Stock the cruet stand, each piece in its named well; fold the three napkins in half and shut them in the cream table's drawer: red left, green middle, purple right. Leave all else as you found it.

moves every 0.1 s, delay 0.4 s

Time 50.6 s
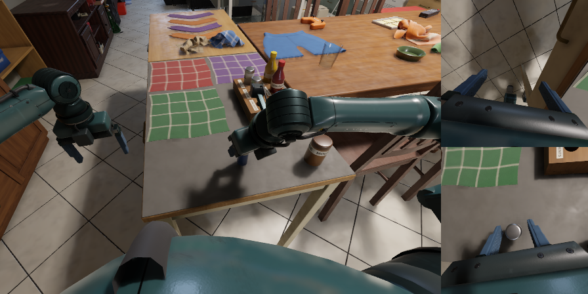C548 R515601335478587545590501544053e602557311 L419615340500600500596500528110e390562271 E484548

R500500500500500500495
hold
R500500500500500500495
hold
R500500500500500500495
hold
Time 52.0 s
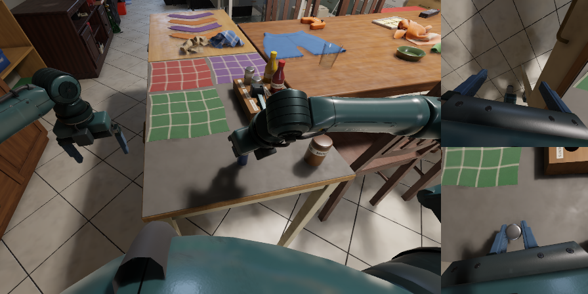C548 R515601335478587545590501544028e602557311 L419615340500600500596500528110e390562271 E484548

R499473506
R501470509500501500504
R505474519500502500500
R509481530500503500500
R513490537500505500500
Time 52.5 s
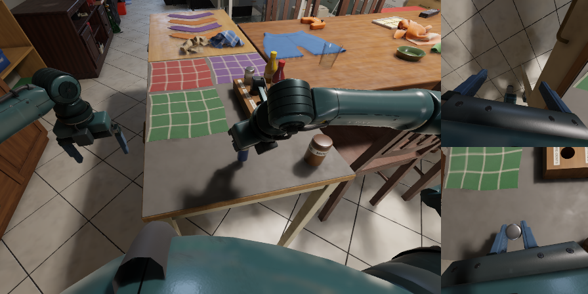C548 R514596336478587545590501544027e602556312 L419615340500600500596500528110e390562271 E484548

R515497539501506500500
R516500538501505500500
R516500537500505500500
R515500537500506500500
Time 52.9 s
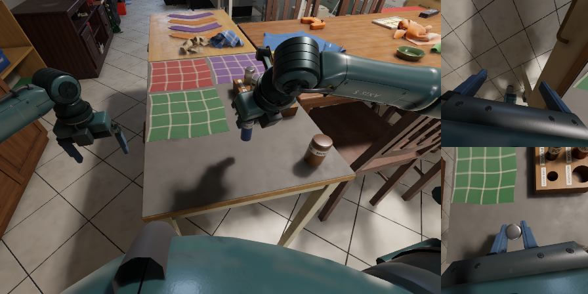C548 R517586346479587545591501540027e602551313 L419615340500600500596500528110e390562271 E484548

R515500538501506500500
R515500538501505500500
R515500537500505500500
R513501534500505500500
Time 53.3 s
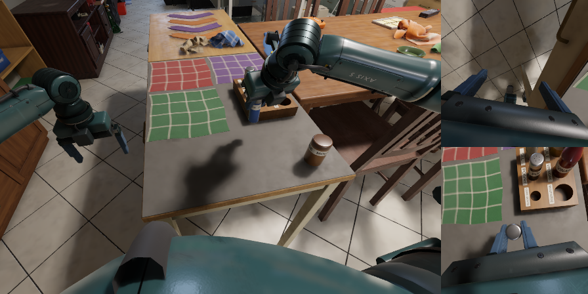C548 R524586363483587546595501532027e603551312 L419615340500600500596500528110e390562271 E484548

R510504529501504500500
R507508519
R504511511
R502508505
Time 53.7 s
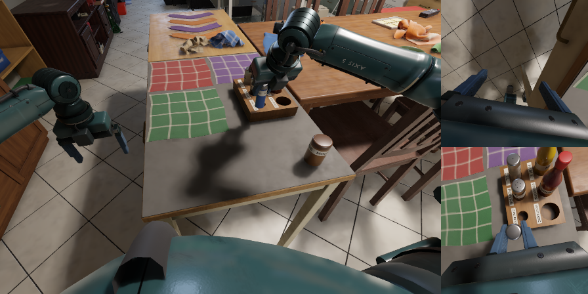C548 R530586380487587547597501525027e601551313 L419615340500600500596500528110e390562271 E484548

hold
hold
hold
R500501500
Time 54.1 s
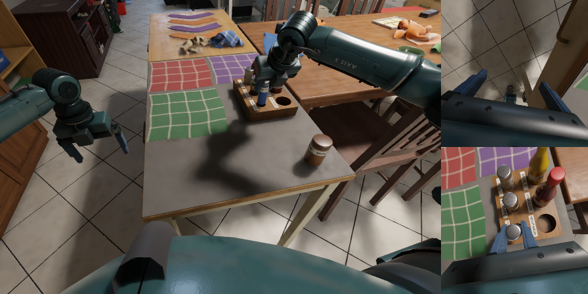C548 R533590387488587548597501522027e598552315 L419615340500600500596500528110e390562271 E484548

R500504500
R500506500
R500505500
R500505500
R500505500
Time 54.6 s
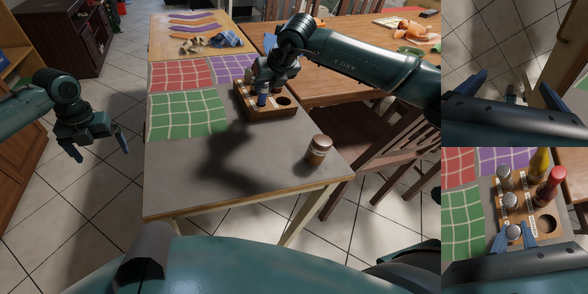C548 R533590387488587549597501522027e598552315 L419615340500600500596500528110e390562271 E484548

R500505500
R500506500
R500506500
R500505500
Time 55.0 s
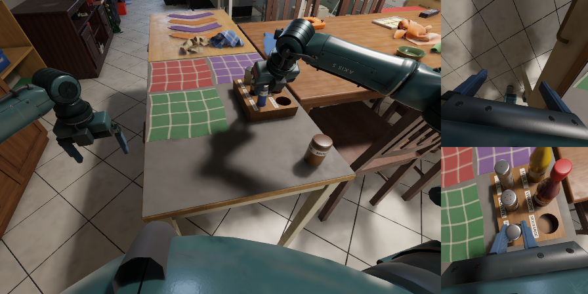C548 R533593387488587549597501522027e598553315 L419615340500600500596500528110e390562271 E484548

R500505500
R501505500
R501505500
R500505500
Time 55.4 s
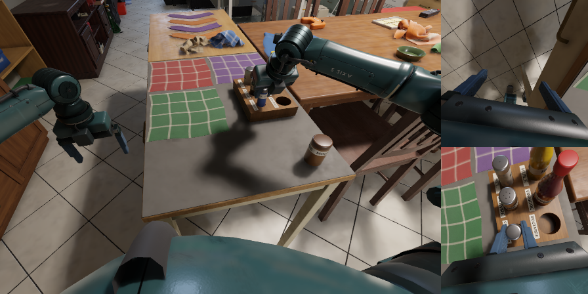C548 R533595387488587549597501522027e599554314 L419615340500600500596500528110e390562271 E484548

R500506500
R500500500
hold
hold
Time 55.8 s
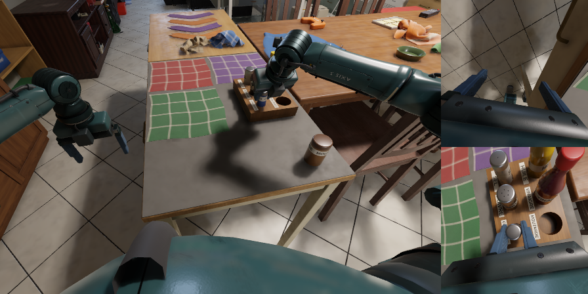C548 R533598387488587549597501522027e599555314 L419615340500600500596500528110e390562271 E484548

hold
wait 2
R500500500500500500520
hold
hold
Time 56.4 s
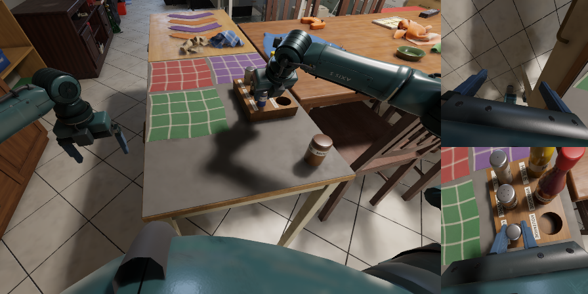C548 R533598387488587549597501522027e599555314 L419615340500600500596500528110e390562271 E484548

hold
hold
hold
R501492496500500500523
R502482491
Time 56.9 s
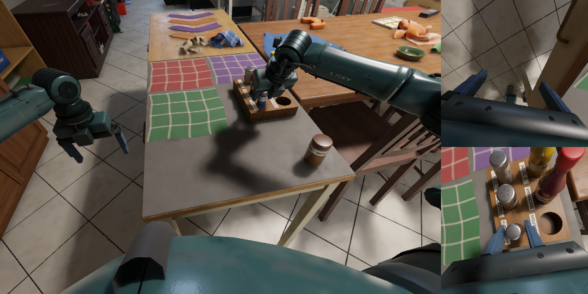C548 R533598387488587549597501522046e599555314 L419615340500600500596500528110e390562271 E484548

R504474485
R507473480500498500500
R514479473500495500500
R519486467499493500500
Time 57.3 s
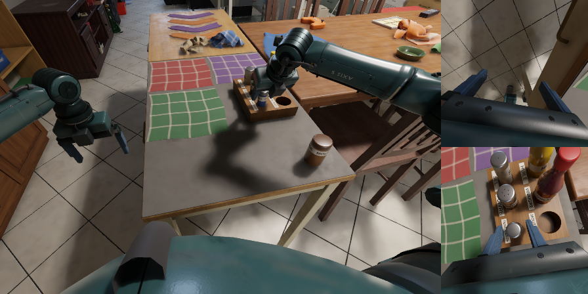C548 R534595386488587549597501522052e599554314 L419615340500600500596500528110e390562271 E484548

R523494463499492500500
R524498463500491500500
R525499463500490500500
R525500462499490500500
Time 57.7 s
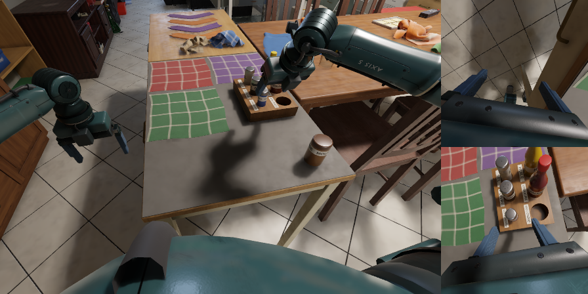C548 R538585376486586548596501527070e606550309 L419615340500600500596500528110e390562271 E484548

R524499463499490500500
R524499463500490500500
R525500463500490500500
R525501464499491500500
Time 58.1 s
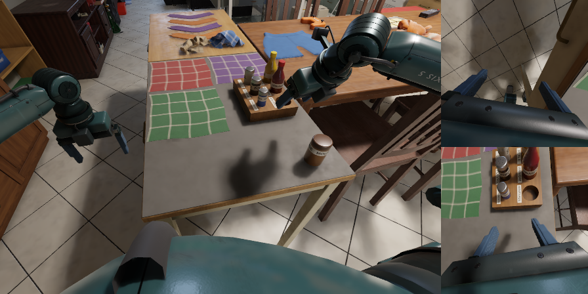C548 R549584360479586546592501540070e620547294 L419615340500600500596500528110e390562271 E484548

R520506468499493500500
R515512473500495500500e505491462
R510515481500497500500
R505514489
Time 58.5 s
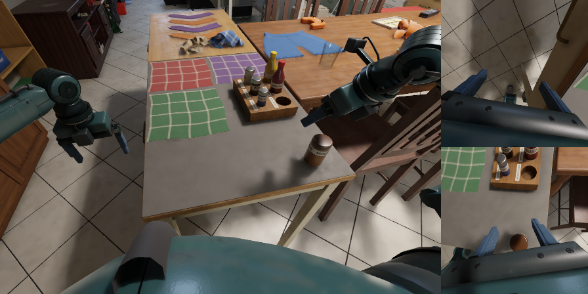C548 R560583343473586543585500553070e630540273 L419615340500600500596500528110e390562271 E484548

R502509494
R501503498
hold
hold
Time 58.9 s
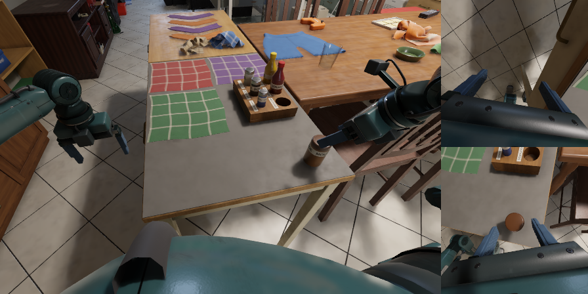C548 R566589333470586541581500559070e632536256 L419615340500600500596500528110e390563271 E484548

R498503503
R497508505
R496514506
R496517507
R495518509
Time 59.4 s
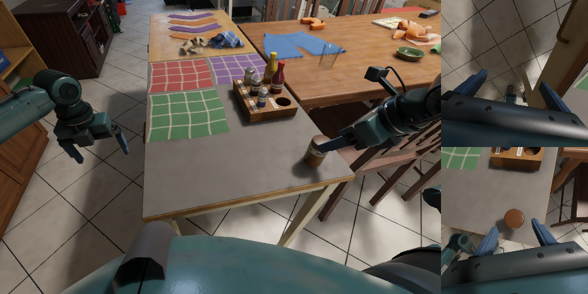C548 R566591332470586540581501559070e632536254 L419615340500600500596500528110e391563271 E484548

R495518509
R496514506
R497509504
hold
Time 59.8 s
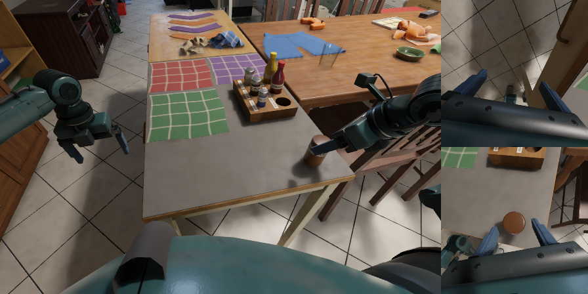C548 R564596335470586540581501559070e632537259 L419615340500600500596500528110e391563271 E484548

hold
R500500500
hold
R500500500500500500494
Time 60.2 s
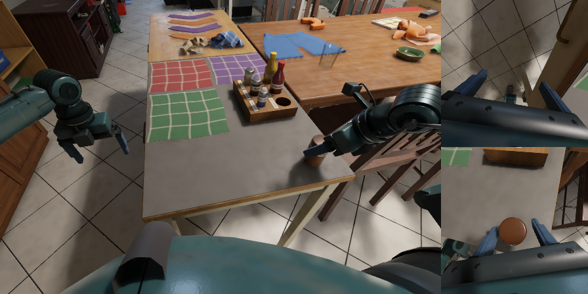C548 R563602338470586540581501559070e632538264 L419615340500600500596500528110e391563271 E484548

hold
R500500500500500500494
hold
R500500500500500500494
hold
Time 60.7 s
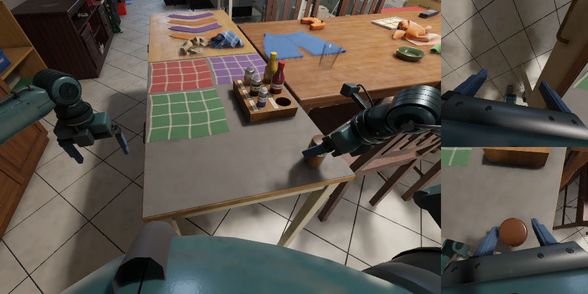C548 R562602338470586540581501559066e632538265 L419615340500600500596500528110e391563271 E484548

R500500500500500500494
hold
R501500500500500500494
hold
